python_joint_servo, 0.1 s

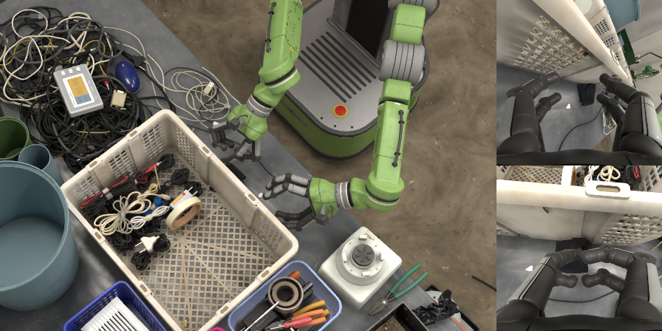R joints -43 22 47 24 130 68 -65, 657 186 71, 71 6 -70, 12 -99 4, 0, tips 0 0 147, 18 11 108, -18 11 108, -18 -11 108. L joints 38 12 46 32 97 -96 89, 650 357 91, 70 -61 -38, -13 -63 77, 60, tips 18 38 147, 18 -38 147, -18 -38 146, -18 38 146. Torso joints 514. Camera 1145 805 1795, -28 -30 -91, -75 66 1
right.servo_j([-0.747, 0.385, 0.820, 0.417, 2.269, 1.187, -1.141])
right.gripper.move(0.000)
right.move_thumb(0.000, 0.000, 0.147)
right.move_index(0.018, 0.011, 0.108)
right.move_middle(-0.018, 0.011, 0.108)
right.move_ring(-0.018, -0.011, 0.108)
left.servo_j([0.670, 0.209, 0.797, 0.560, 1.688, -1.676, 1.548])
left.gripper.move(0.060)
left.move_thumb(0.018, 0.038, 0.147)
left.move_index(0.018, -0.038, 0.147)
left.move_middle(-0.018, -0.038, 0.146)
left.move_ring(-0.018, 0.038, 0.146)
torso.move(0.514)

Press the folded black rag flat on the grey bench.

right.servo_j([-0.776, 0.581, 0.608, 0.347, 2.238, 1.109, -0.981])
left.servo_j([0.669, 0.209, 0.797, 0.559, 1.688, -1.677, 1.547])
left.move_ring(-0.018, 0.038, 0.147)
